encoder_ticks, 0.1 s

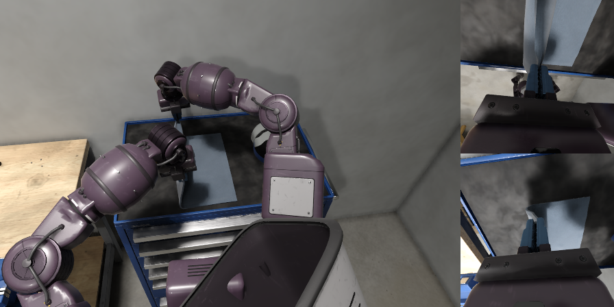R joints 16 142 23 76 -59 82 -126, 778 -450 133, 14 -19 -97, -65 -76 6, 4. L joints 157 21 -69 82 -75 88 55, 580 -256 137, 7 -25 -96, -69 -71 13, 4. Torso joints 45. Camera 155 132 805, 39 -57 -72, -81 -58 3
2235,3659,2305,2914,1377,2986,609,4,3832,2287,1260,2977,1190,3044,2669,4,45

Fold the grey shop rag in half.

2263,3620,2305,2936,1345,3007,616,0,3836,2262,1264,2966,1194,3035,2685,0,44
